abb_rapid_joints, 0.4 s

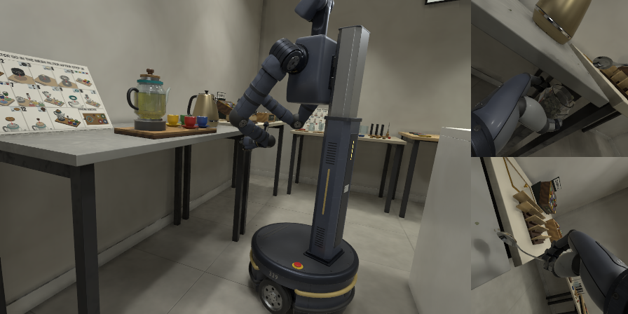R joints 30 4 -43 106 -49 -115 33, 525 -166 903, 9 -59 -80, 83 -40 38, 0, tips 13 42 125, 23 53 125, 5 54 125, -10 43 56, -22 42 51. L joints 37 11 -102 83 135 77 10, 491 -83 720, 67 -70 -26, -72 -69 0, 56, tips 15 -11 125, 24 -82 125, 7 -83 126, -10 -43 56, -22 -41 51. Torso joints 649. Base. Camera -559 1161 931, 67 -72 -19, -72 -69 7
T_ROB_R: MoveAbsJ [29.8,3.6,-43.3,106.1,-49.4,-115.2,32.8], vmax, fine, tool0;
T_ROB_R: g_MoveTo 0.0;
T_ROB_R: Set_thumb [12.9,41.9,124.5];
T_ROB_R: Set_index [23.0,52.6,124.5];
T_ROB_R: Set_middle [5.4,54.2,125.2];
T_ROB_R: Set_ring [-10.0,43.1,56.2];
T_ROB_R: Set_little [-21.8,41.7,50.7];
T_ROB_L: MoveAbsJ [36.9,10.5,-101.7,82.6,134.9,76.7,10.1], vmax, fine, tool0;
T_ROB_L: g_MoveTo 56.1;
T_ROB_L: Set_thumb [14.9,-11.3,124.5];
T_ROB_L: Set_index [23.7,-82.2,125.5];
T_ROB_L: Set_middle [6.6,-82.7,125.9];
T_ROB_L: Set_ring [-10.3,-43.0,56.2];
T_ROB_L: Set_little [-22.1,-41.5,50.8];
Set_torso [649.5];
Set_base [0.0,0.0,0.0];

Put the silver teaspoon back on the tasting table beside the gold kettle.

T_ROB_R: MoveAbsJ [32.0,-4.8,-40.6,88.4,-63.6,-115.2,39.6], vmax, fine, tool0;
T_ROB_R: Set_thumb [15.9,56.9,118.5];
T_ROB_R: Set_index [21.4,44.6,121.1];
T_ROB_R: Set_middle [5.2,47.5,122.0];
T_ROB_R: Set_ring [-10.1,43.3,56.1];
T_ROB_R: Set_little [-21.4,41.7,50.6];
T_ROB_L: MoveAbsJ [36.9,10.6,-101.7,82.7,134.9,76.8,10.0], vmax, fine, tool0;
T_ROB_L: g_MoveTo 41.1;
T_ROB_L: Set_thumb [17.9,-35.6,121.3];
T_ROB_L: Set_index [22.4,-70.2,124.3];
T_ROB_L: Set_middle [6.3,-68.8,123.3];
T_ROB_L: Set_ring [-10.6,-42.4,56.0];
T_ROB_L: Set_little [-21.8,-41.5,50.7];
